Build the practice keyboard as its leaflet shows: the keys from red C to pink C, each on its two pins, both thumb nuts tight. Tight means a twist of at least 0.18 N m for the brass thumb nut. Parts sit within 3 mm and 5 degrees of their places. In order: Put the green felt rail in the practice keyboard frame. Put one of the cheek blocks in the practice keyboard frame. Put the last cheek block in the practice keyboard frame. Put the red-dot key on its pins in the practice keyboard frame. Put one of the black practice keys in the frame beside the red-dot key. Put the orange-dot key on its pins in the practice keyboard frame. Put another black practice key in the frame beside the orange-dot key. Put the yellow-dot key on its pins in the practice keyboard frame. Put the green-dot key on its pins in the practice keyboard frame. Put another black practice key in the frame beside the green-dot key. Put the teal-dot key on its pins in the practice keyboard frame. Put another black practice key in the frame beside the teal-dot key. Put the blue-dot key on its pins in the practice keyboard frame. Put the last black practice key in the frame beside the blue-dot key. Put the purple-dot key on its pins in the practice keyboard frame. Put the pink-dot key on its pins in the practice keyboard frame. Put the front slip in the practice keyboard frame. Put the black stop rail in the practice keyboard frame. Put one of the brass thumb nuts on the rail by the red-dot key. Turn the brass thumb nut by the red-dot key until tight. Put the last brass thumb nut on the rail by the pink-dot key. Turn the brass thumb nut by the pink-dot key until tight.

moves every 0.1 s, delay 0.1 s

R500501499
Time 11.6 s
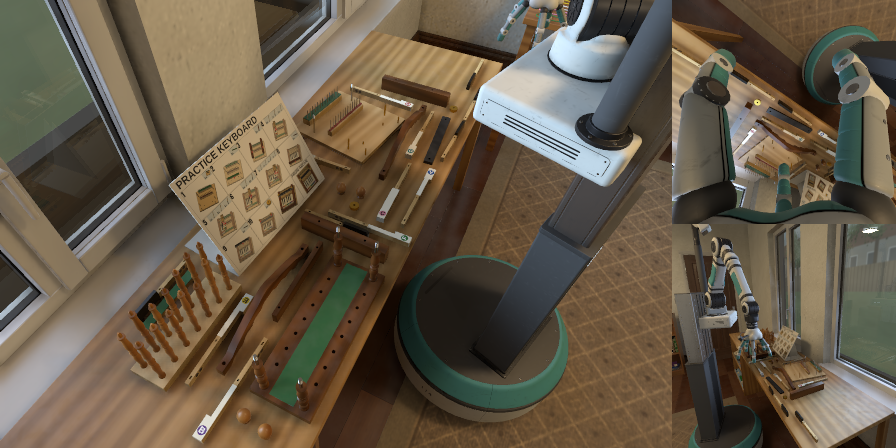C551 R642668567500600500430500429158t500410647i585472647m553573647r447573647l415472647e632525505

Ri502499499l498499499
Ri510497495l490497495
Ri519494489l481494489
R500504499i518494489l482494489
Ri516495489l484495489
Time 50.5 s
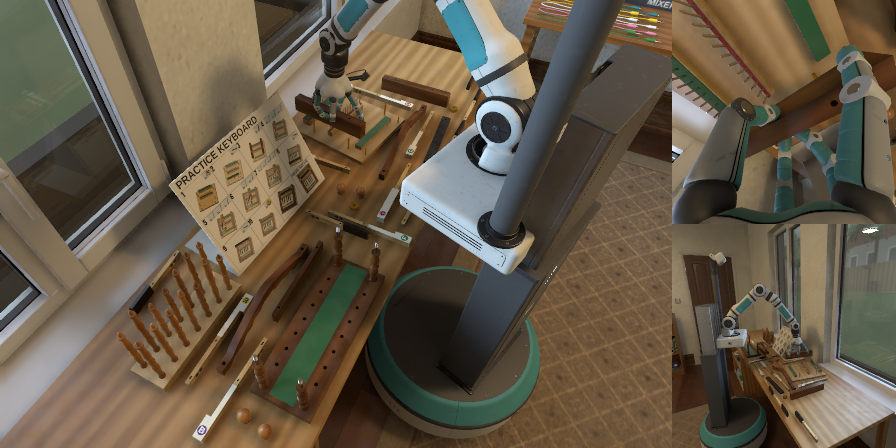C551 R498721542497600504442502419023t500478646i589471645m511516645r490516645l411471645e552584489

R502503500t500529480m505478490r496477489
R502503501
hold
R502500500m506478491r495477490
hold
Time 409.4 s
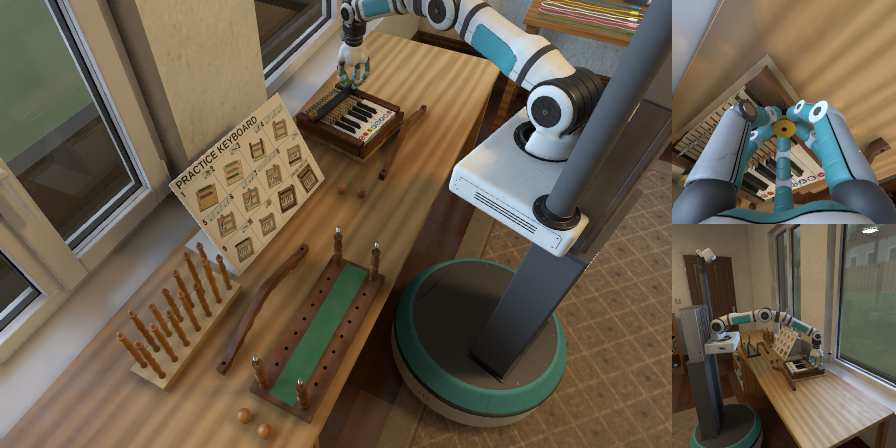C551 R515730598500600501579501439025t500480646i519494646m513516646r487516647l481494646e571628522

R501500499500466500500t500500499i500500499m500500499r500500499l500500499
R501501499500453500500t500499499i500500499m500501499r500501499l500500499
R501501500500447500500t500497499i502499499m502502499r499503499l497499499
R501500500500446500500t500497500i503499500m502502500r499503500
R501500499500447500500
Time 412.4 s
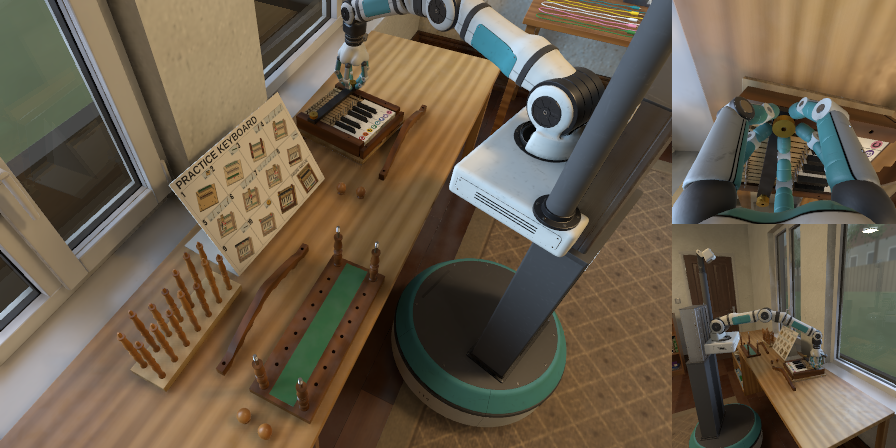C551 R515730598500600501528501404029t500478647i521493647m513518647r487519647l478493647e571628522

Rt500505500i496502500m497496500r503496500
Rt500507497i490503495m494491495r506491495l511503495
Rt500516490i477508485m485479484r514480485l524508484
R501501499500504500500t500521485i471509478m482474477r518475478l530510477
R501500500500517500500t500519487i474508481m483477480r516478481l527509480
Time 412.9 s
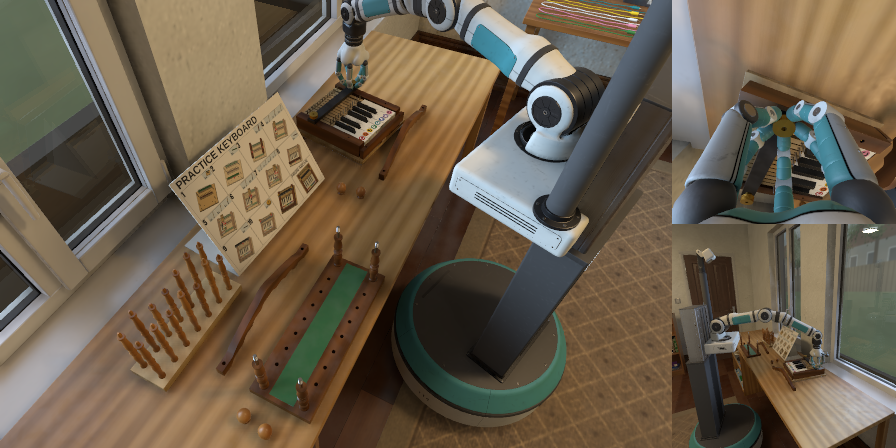C551 R515730598500600501535500406021t500482646i517494646m512515646r489515646l482495646e570628522

R501500500500532500500t500521486i471510478m481475477r518476478l530508477
R501500499500544501500t500524484i468512474m477473473r520472474l534508473
R501500499500551501500
R501500499500553500500i467512473l535508473
R500500499500554500500r520472474
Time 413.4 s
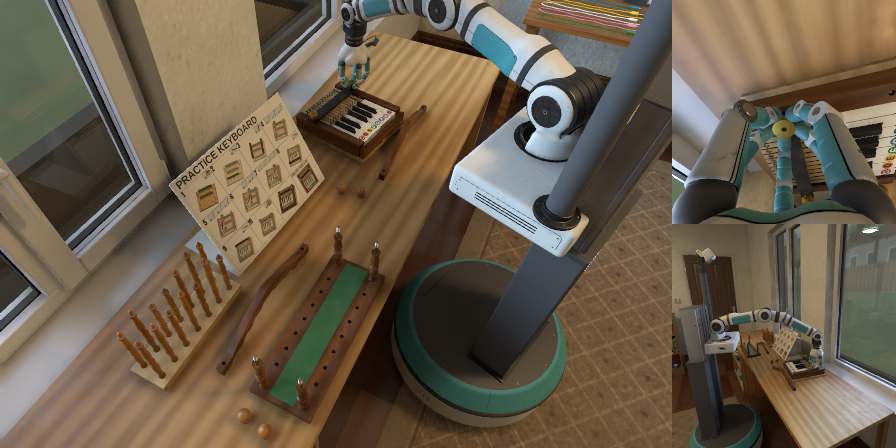C551 R515731598500600500457500410021t500482645i517494645m512514646r489515645l482496646e571628522

R500500499500554500500m476474473
R501500499499554500500
R501500499499554500500
R500500499500554500500
R500499499500553500500l535507473
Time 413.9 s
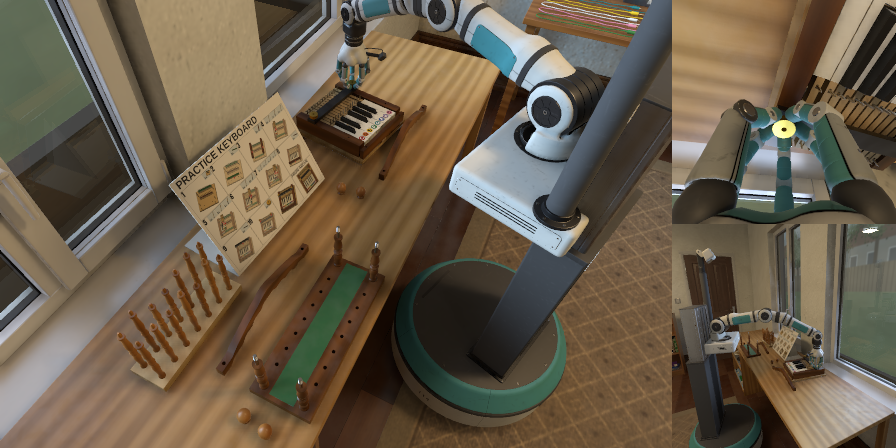C551 R515731598500600500402500478021t500482645i517494645m512514646r489515645l482495646e570629522

R500499499500553501500
R501500500500554501500
R501499500500554500500
R501499500500554500500
R500500500500554500500
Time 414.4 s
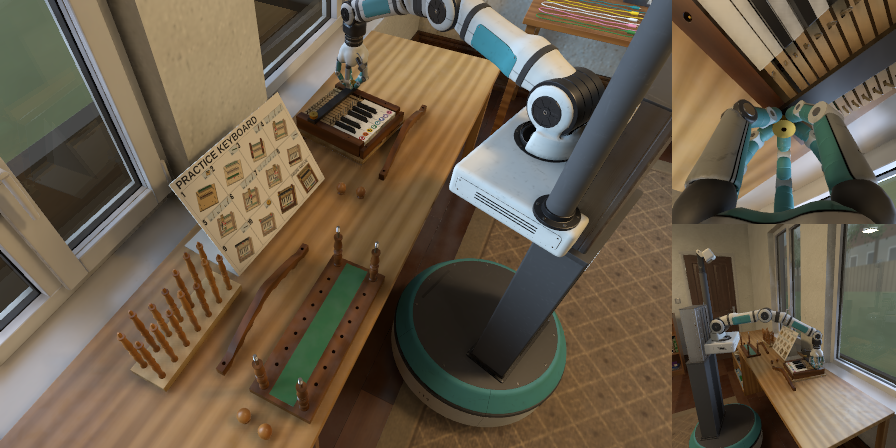C551 R515731598500600500436500577021t500482645i517494645m512514646r489515645l482495646e570628522

R500500500500554500500
R501499500500554501500
R501499500500553501500i468512474m476474473r521473474l535508472
R501499500500553500500
R501499499500554500500
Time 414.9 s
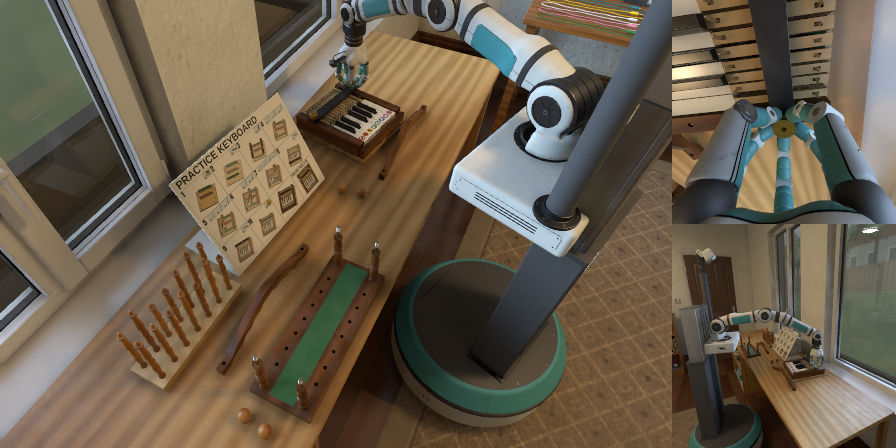C551 R515731598500600500531500595021t500482645i517494645m511515646r489515645l482495646e570629522

R501499499500554501500
R501499499500554501500
R501499500500554500500
R501499499500554500500
R501499499500554500500
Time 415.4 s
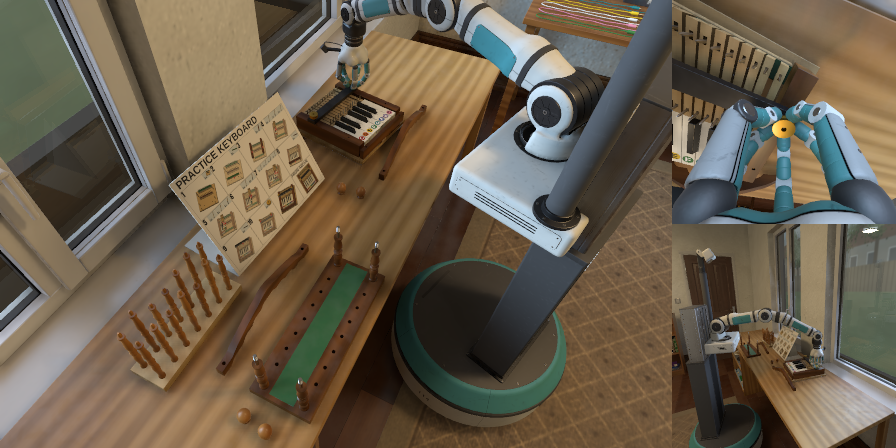C551 R515731598500600500597500525021t500482645i517494645m511515646r489515645l482495646e570628522

R501500499500553500500m475474473r522473474l535507472
R501500499500553500500t500521487i471510479m480476478r519476479l531507478
R501500499500548500500t500509495i487505492m490490492r509489492l514503492
R501500499500539500500t500499500i499500500m500499500r500499500l500501500
R501500499500513500500i501500500m500501500r499500500l499500500
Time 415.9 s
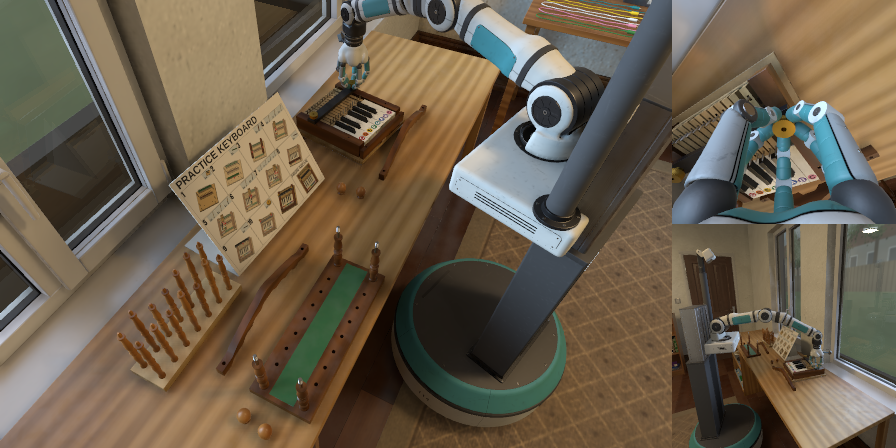C551 R515731598500600500580500440023t500481646i518494646m512515646r488516646l481494646e570629522

R501500499500483500500r500500499
R501500499500462500500t500500499i500500499m500500499r500500499l500500499
R501501499500451500500t500499499i501499499m501501499r500502499l499500499
R501500499500447500500t500497499i502499499m502502499r499503499l497499499
R501500499500447501500i502499499r499503500
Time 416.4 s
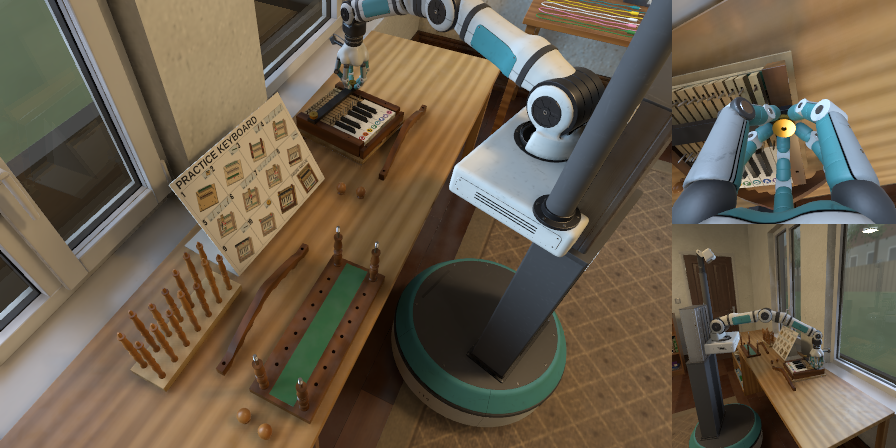C551 R515731598500600500600500501028t500478645i521493646m513518646r487517645l479494646e570629522

R501500500500447501500r499501500
R501500500501447500500t500500501i501500500
R501500500501447500500t500500501i501500501m501501501r499501501l499499501
R500500499500446500500t500499501i502499501m501501501l499499501
R501501499500446500500m501502501
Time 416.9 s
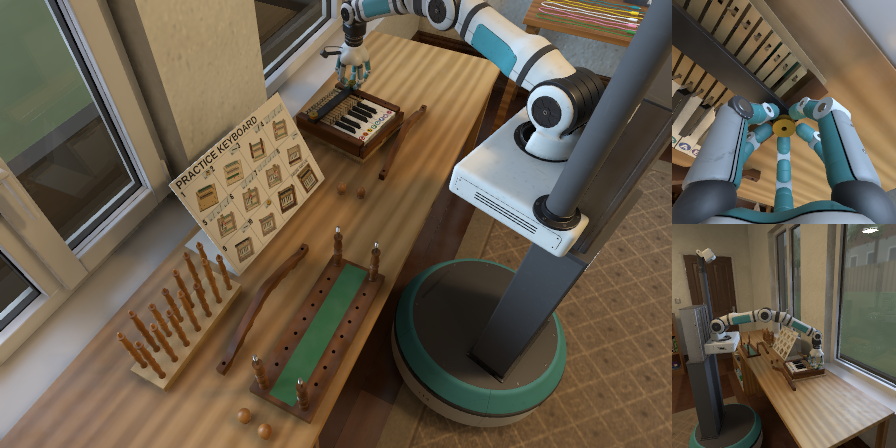C551 R515730598499600500554500584032t500476646i523493646m515519646r485519646l477492646e570628522

R501501499500447500500t500498501r500501501
R501500500500447500500l499500500
R501500500500447500500r500501500
R501500500500447500500
R501500499500447500500
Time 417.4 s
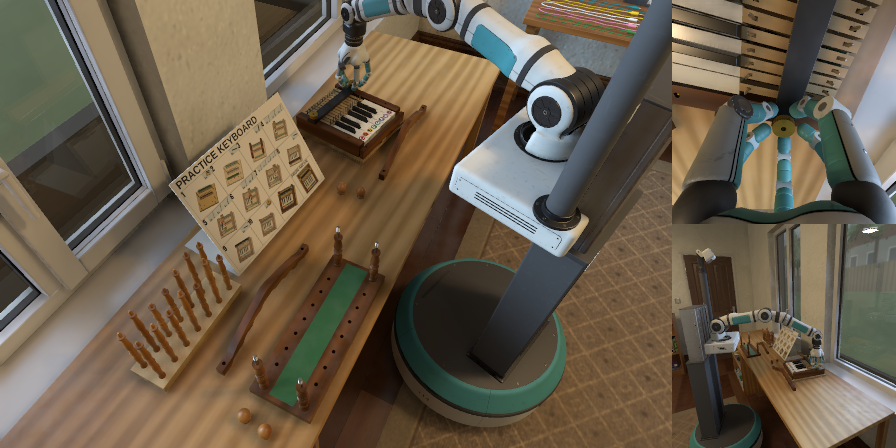C551 R515730598499600500458500591035t500475647i524492646m515521646r485520646l476492647e571629522

R501501499501446500500
R501501499501446500500
R501500500500447500500
R501500500500447500500
R501500499500447500500
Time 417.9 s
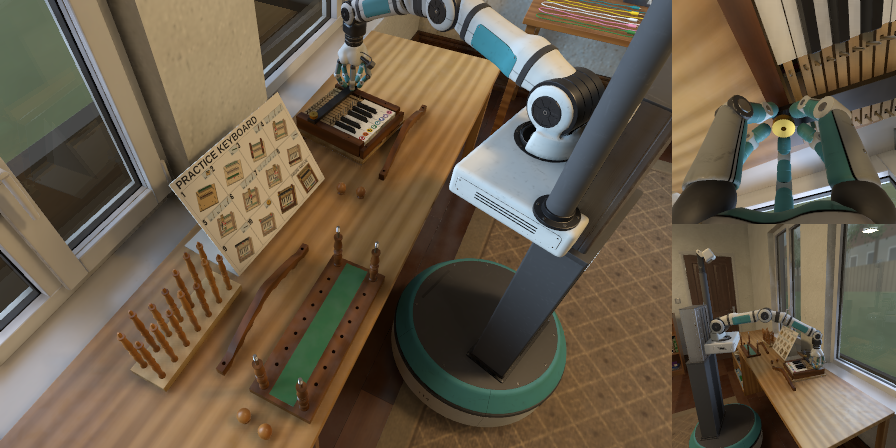C551 R515731598500600500401500514035t500475647i524492646m515521646r485521646l476492647e571629522

R501500499501447500500
R500500500501447500500
R501500500500446500500
R501500500500446500500
R501501499500447500500
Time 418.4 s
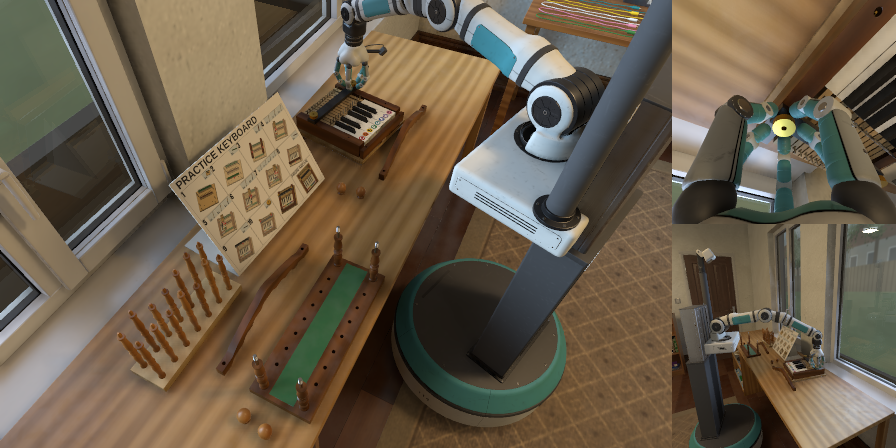C551 R515730598500600500435500424035t500475647i524492646m515521646r485521646l476492647e571629522

R501501499501447500500
R501500499501447500500
R501500499500450500500t500504500i498501500m498498500r501498500l503501500
R501500500500457500500t500506500i496501500m497497500r502496500l505502500
R501500500500469500500m497496500
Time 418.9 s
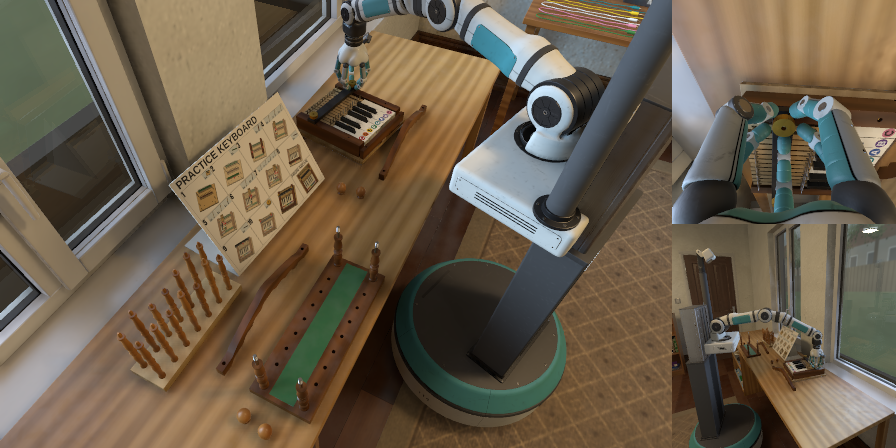C551 R515731598500600500514500401032t500476647i523492646m514520646r486520646l477492647e570628522

R501500500500485500500t500506500i496501500m497496500r503496500l505502500
Ri496502500m497496500r503496500l505501500
Rt500500499i496502500m500499500r502498500l502500500
Rt500506496i495502497m496494496r504495496l507502496
R501501499500507500500t500515492i483505490m489484489r511485489l518506489
R501501499500521500500t500522488i474508482m484477482r516478482l527509481
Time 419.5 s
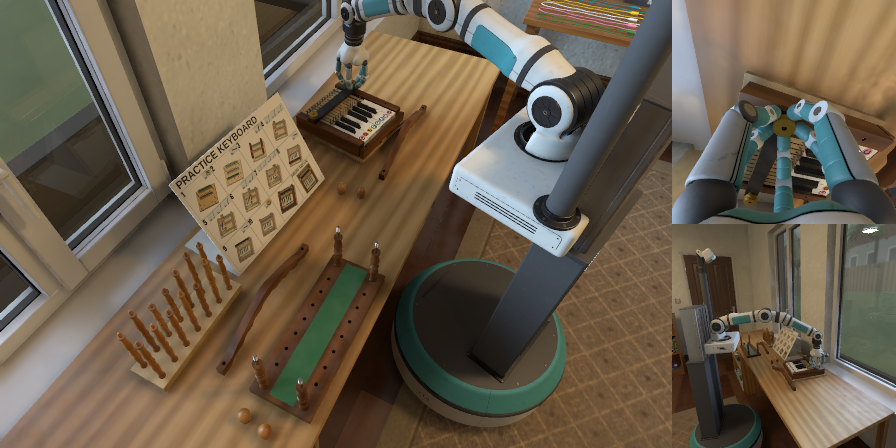C551 R515730598500600500533500406023t500481647i519493646m512516646r488516646l481494647e570629522

R501500499500534500500t500526483i469511476m480473476r519473476l532511475
R501500499500545500500r519472476
R501500498500551500500t500524484i471511478r518473477l531510477
R501500498500554500500t500524484i471512478r518472477
R501500498500554500500t500525484i471512477m480472476l531511476
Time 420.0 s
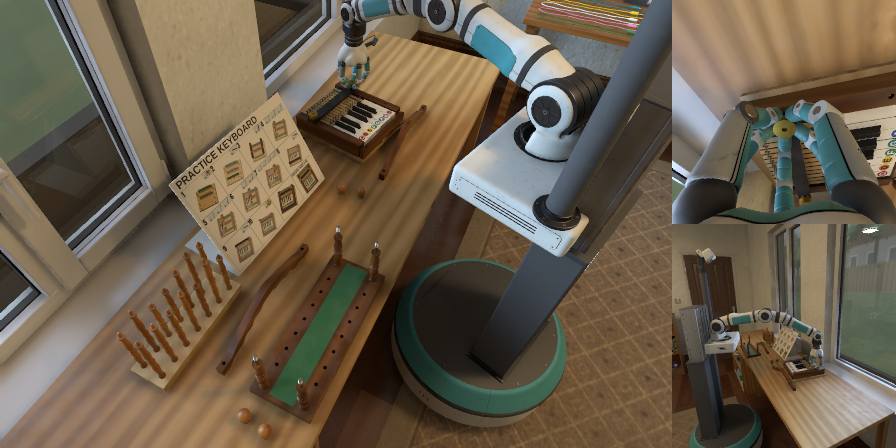C551 R515731598500600500460500408021t500483646i517493645m511516646r490516645l483494646e570629522

R501499498500553500500
R500499498500553501500
R500499499500554501500
R500499499500554500500
R500499499499553500500
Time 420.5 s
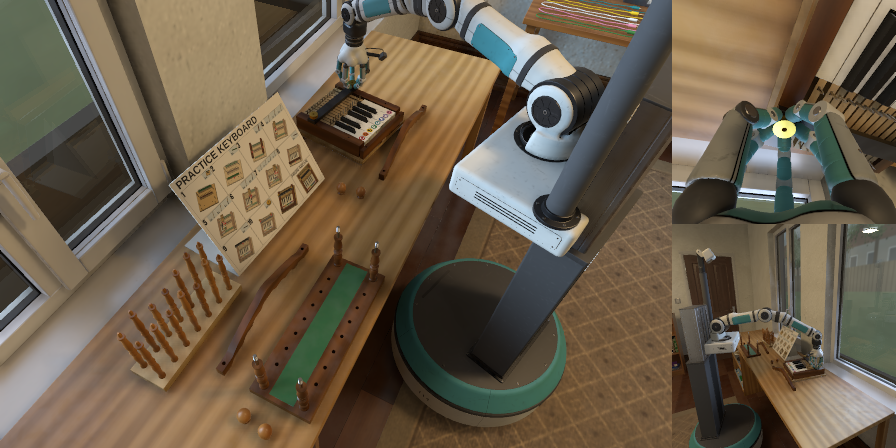C551 R515731598500600500403500475021t500483646i517494645m510516646r489516646l483494646e571628522

R500499499500553501500
R500499499500554500500t500524484i472512478m482472476r518472477l530512477
R500499499500554500500
R500499499500553501500
R500500500500553501500
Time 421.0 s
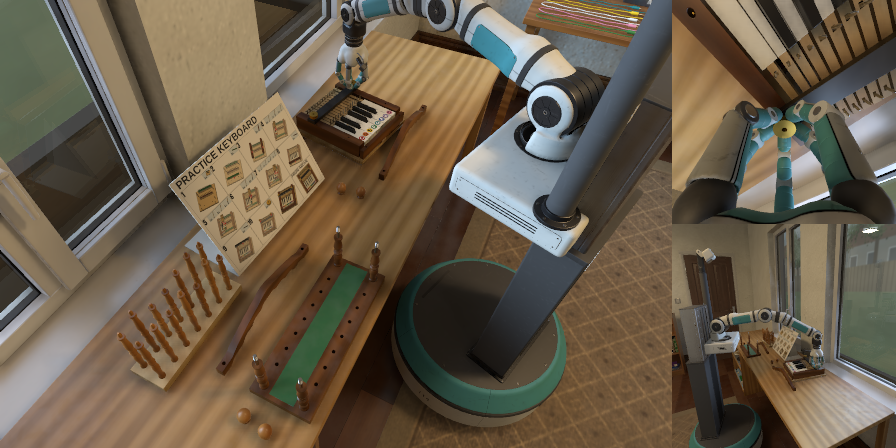C551 R515731598500600500433500575021t500483646i517494645m511516646r489516646l483494646e570628522

R500500500500554500500
R500499500500554500500
R500500500500553501500i471512478r517471476
R501499500500553501500
R501499500500553501500
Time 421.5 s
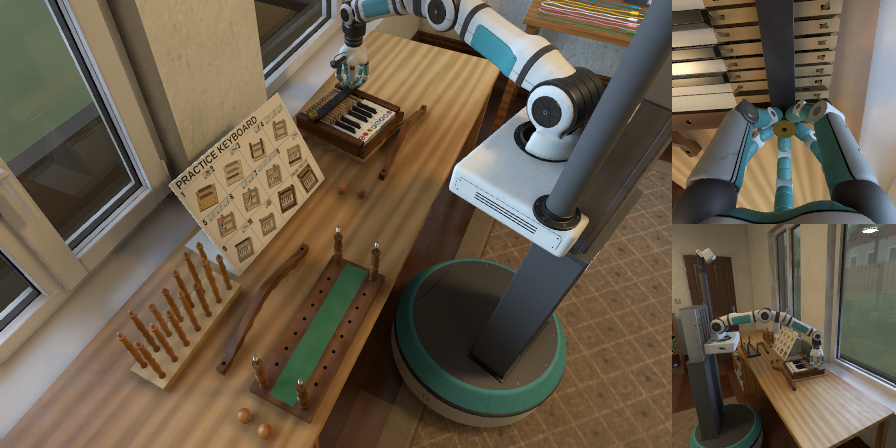C551 R515731598499600500526500596021t500483646i517494645m511516646r489516646l483494646e570628522

R501500500500554500500
R501499500500554500500
R501499499500553500500
R501500499500553501500
R501500499500553501500
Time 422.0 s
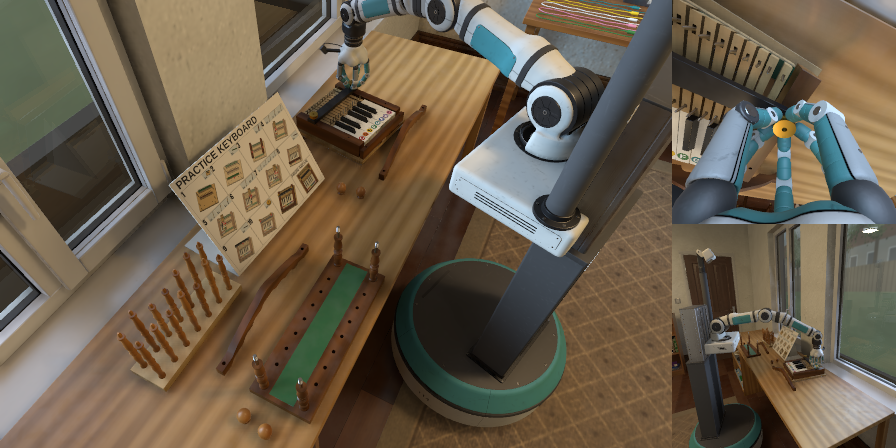C551 R515731598500600500595500530021t500483646i517494645m511516646r489516646l483494646e570628522

R501499499500554500500
R501500499500553500500t500519489i478510485m485477483r513477484l524510484
R501500499500546500500t500507497i492504496m495492496r505492496l509504496
R501500499500534500500t500499500i500500501m500500501r500500501l500500501
R501500499500506500500i500500499m500501500r500501500l500500499
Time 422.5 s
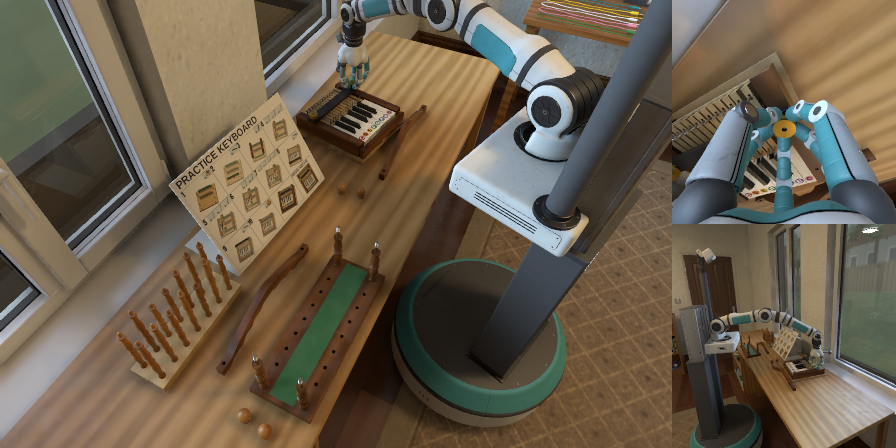C551 R515731598500600501582501443022t500482647i518493646m511516646r489516646l482494646e570629522

R501500499500478500500t500500499i500500499m500500499r499500499l500500499
R501501499500460500500t500500499i500500499m500500499r499500499l500500499
R501501499500451500500t500498499i502499499m502502499r499502499l498500499
R501500499500448500500t500494500i505499500m503503500r497504500l495499500
R501500499500447500500t500494500i506499500m504504499l494499500
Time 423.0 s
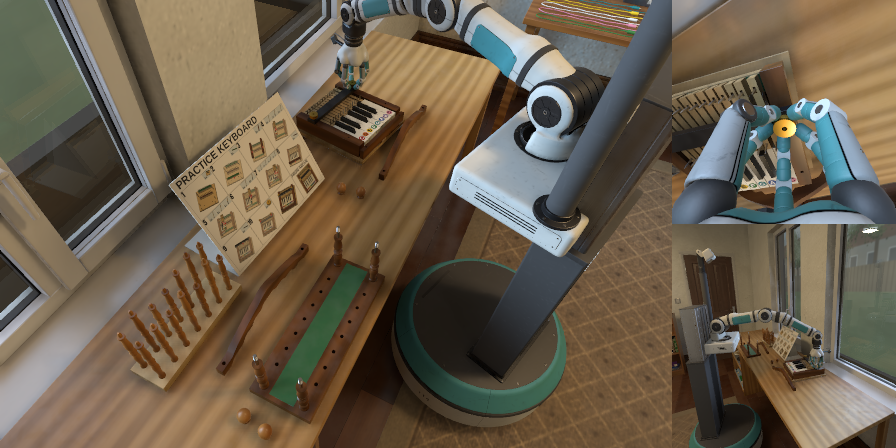C551 R515731598500600501600500494028t500479646i520493645m513519646r487518646l480493646e570629522

R501500500500447500500i504499501m502502500r498502501l496499501
R501501500500447500500t500499501i501500501
R502501500500447500500
R502500499500447500500t500501500
R501500499500447500500
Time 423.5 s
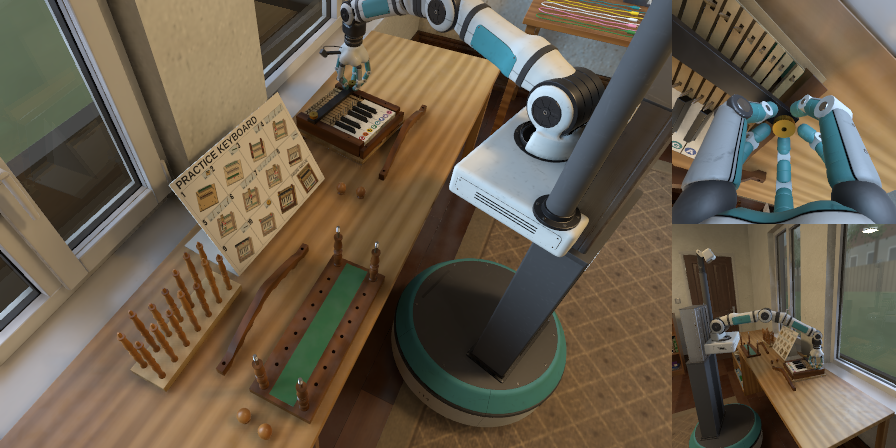C551 R515731598500600500560500580036t500474647i525492647m515521646r485521647l475492647e570628522

R501501499500447500500
R501501499500447500500
R501500500500447500500
R501500500500447500500
R501500499500447500500
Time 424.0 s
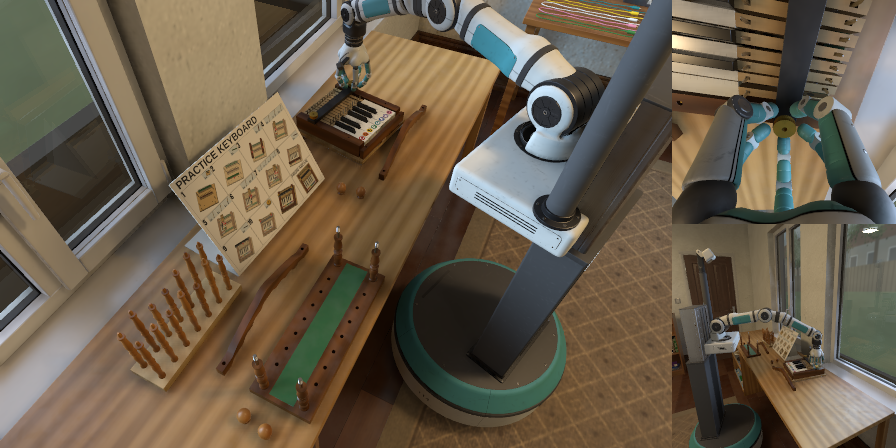C551 R515731598500600500465500594035t500475646i524492646m515521646r485521647l475492647e570629522

R501500499500447500500
R500500500500447500500
R500501500500447500500
R501501499501447500500
R501500499501447500500
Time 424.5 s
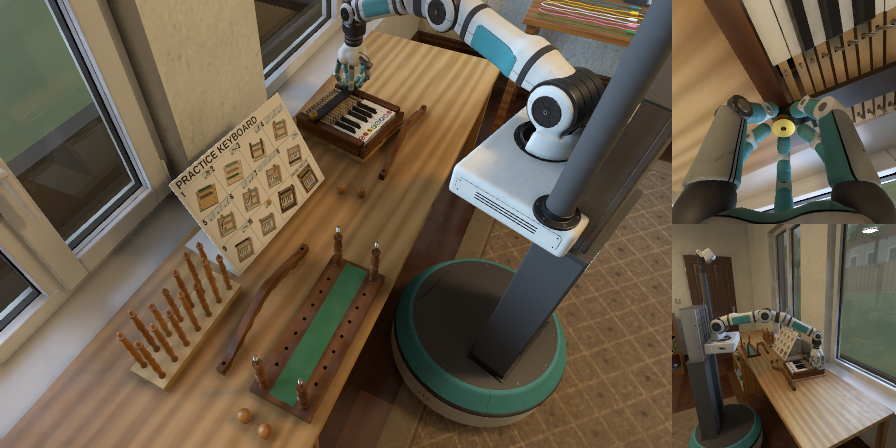C551 R515731598500600500403500522035t500475646i524492646m515521646r485521647l475492647e570628522

R501500499500447500500
R501500500500447500500
R501500500500447500500
R501500500500447500500
R501500499500447500500
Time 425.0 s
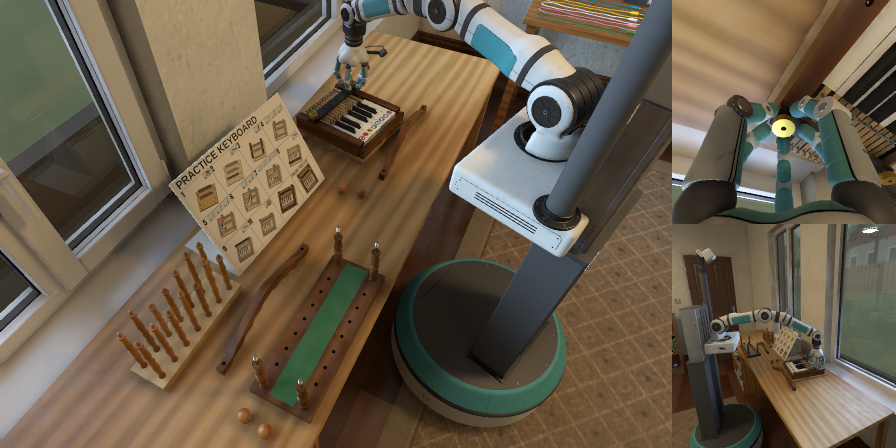C551 R515731598500600500428500431035t500475646i524492646m515521646r485521647l475492647e570629522

R501501499500447500500
R501500499501447500500m501501501
R501500500501452500500t500503500i497501500m499498501r502497500l504501500
R501500500500459500500t500505500i496501500m497495500r503496500l505502500
R501501499500473500500i495501500m497495500r503496500l505502500
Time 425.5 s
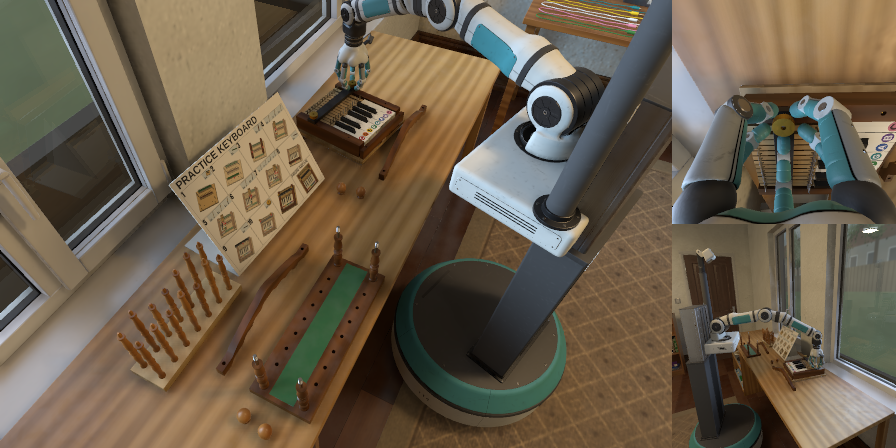C551 R515731598500600501514501401033t500476646i523493647m515521647r485520647l477492647e570628522

R501501499500488500500t500505500i495502500m497495500r503496500l505502500
Rt500501500i495502500m497496500r503496500l505502500
Rt500506497i492503496m495493496r505494496l508503496
R501501499t500516491i479507486m487482486r514482486l522507486
R501501499500509500500t500525484i468510475m481473475r520474475l532510474
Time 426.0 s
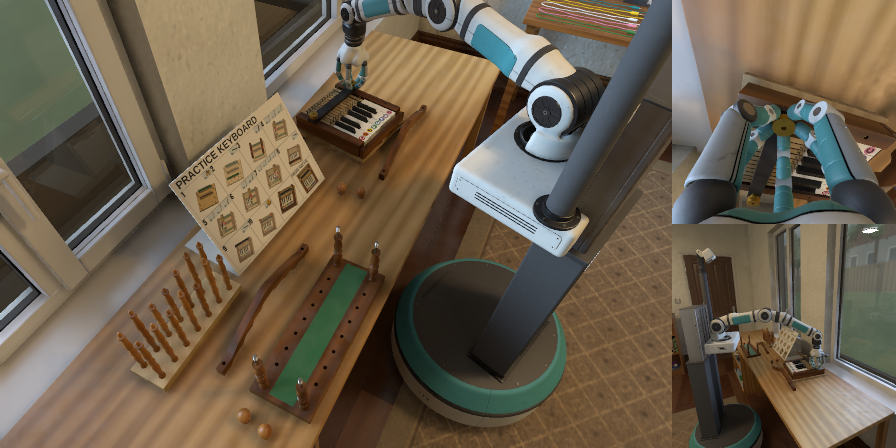C551 R515731598500600501531500405023t500480647i519494647m512516647r488515647l481494647e570628522

R501500499500523501500t500525484i468510475m481474476r519474476l532510475
R501499500500537501500t500525483i467512474m480473475r519473475l534509473
R501499500500547500500t500525483i467513473m480473475r518472475l534507474
R501499500500552500500m480473474l535506473
R501499499499553500500t500525483
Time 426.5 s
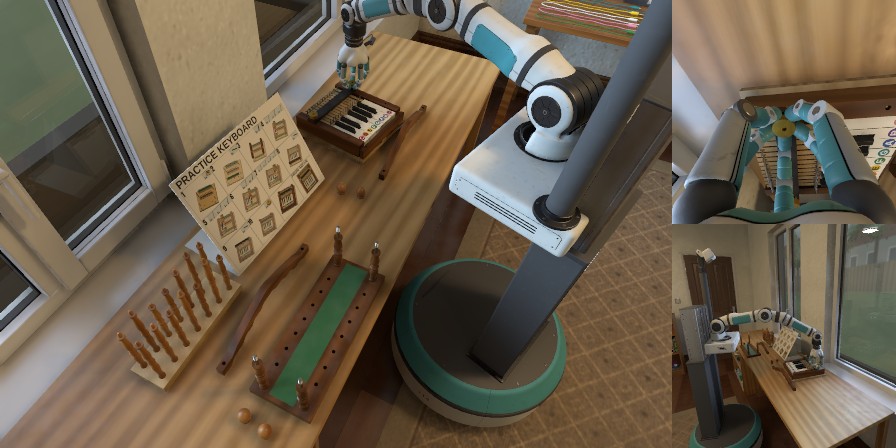C551 R515731598500600501472501404020t500481646i517493646m511515645r490515645l482496646e570628522

R501499499499553501500i468514473
R501499499500553500500
R501499499500553500500
R501499499500553500500
R501499499500553501500
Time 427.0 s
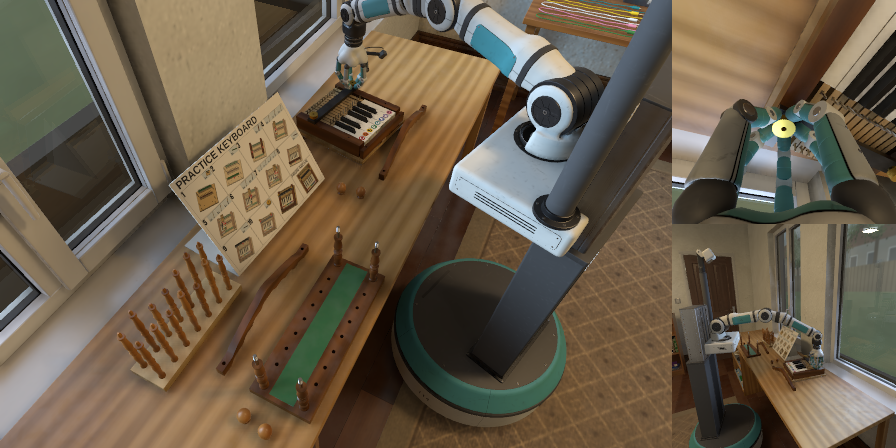C551 R515731598500600500408500462020t500481646i517494645m510515645r490514645l482495646e570628522

R501499499500553501500
R501499499499554500500
R501499499499554500500r518471474l535505472
R501499499500553500500
R501499499500553501500
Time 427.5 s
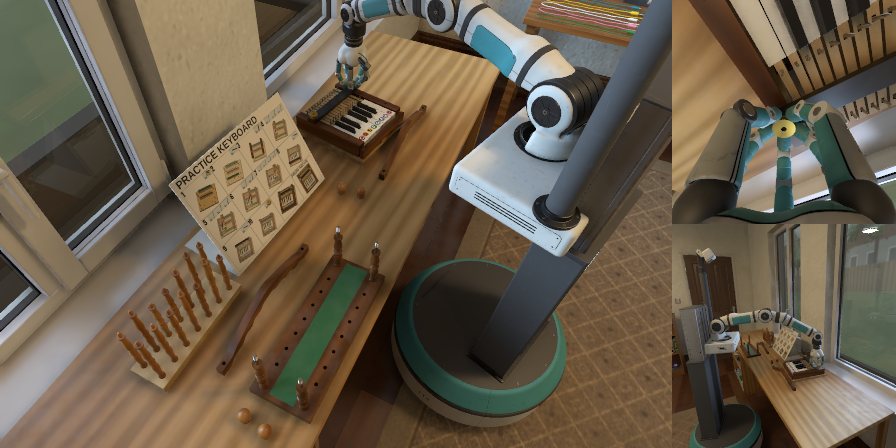C551 R515731598500600500424500565020t500481645i517494645m510515645r489514645l482495646e570629522

R501499499500553501500
R501499499500553500500
R500499499500553500500
R500499499500553500500m482471475r519472475l535505473
R501499499500553501500
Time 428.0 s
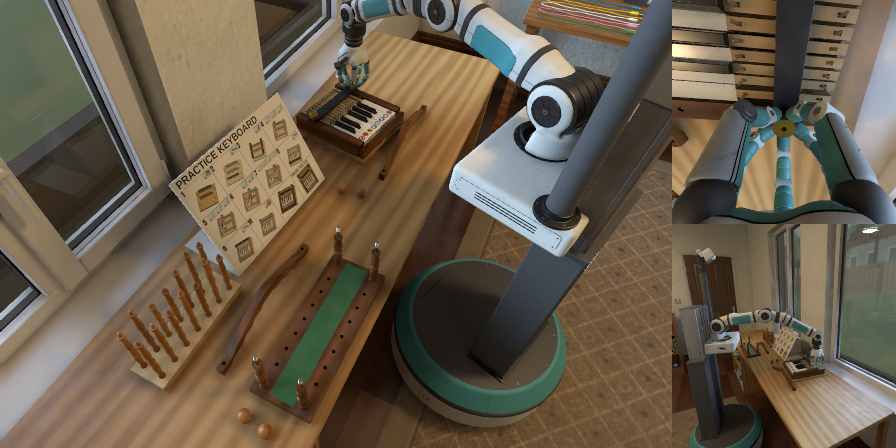C551 R515731598500600500512500599020t500482645i517494645m510515645r489514645l482495645e570629522

R501500499500554501500
R500500499500554500500
R500499499500553500500l535503473
R500499499500553500500
R500499499500554500500i468515472r516471475l536501473
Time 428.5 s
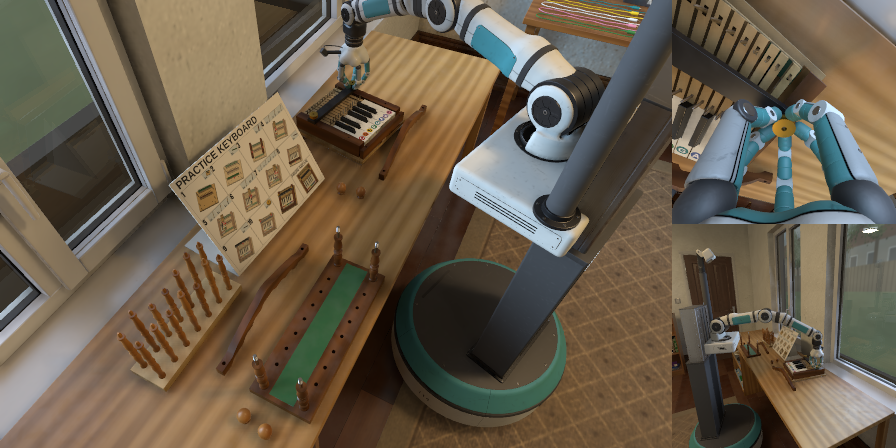C551 R515731598499600500585501553020t500482645i517492645m512514645r491515645l482496645e571629522

R500499500500547500500i468518472m478474474r514470475l536500473
R501500500500484500500i469521472m475476474r511468475l535500474
Ri470522473m473477474r509466475l533503475
Ri470521473r510467475l532507475
Rm479473474r514468474l530515475
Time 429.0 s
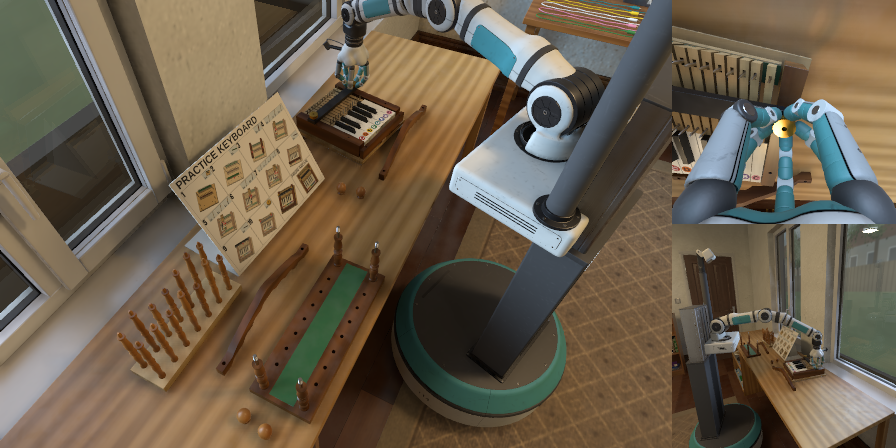C551 R515731598499600500595501530020t500482645i517493645m510515645r489515645l486487644e571629522

Rm481472474r516469474l529517475
R502500498500500500500t500516491i480510486m488481486r511480486l519511487
R502500498500497500500t500503499i496502498m497496498r502496498l504501498
R502500498500496500500t500499500i500499500m499500500r500499500l500499500
R502500498500497500500i501500500m500500499r499500500
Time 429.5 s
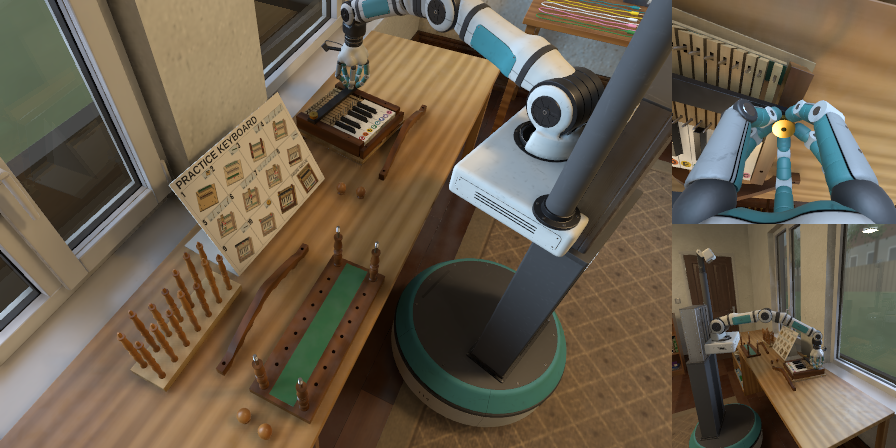C551 R515731598499600500594500534023t500481646i518493646m511517646r488516646l485487645e570629522

Rt500500499m500500499l500500499
R501501499t500500499i500501499m500500499r499500499l500500499
R501498499t500497500i502500499m501503500r498503500l496499500
R501490499t500493500i506499500m504505500r496506500l491501501
R502480499t500496500i504500500m503503500r498503500l494502501
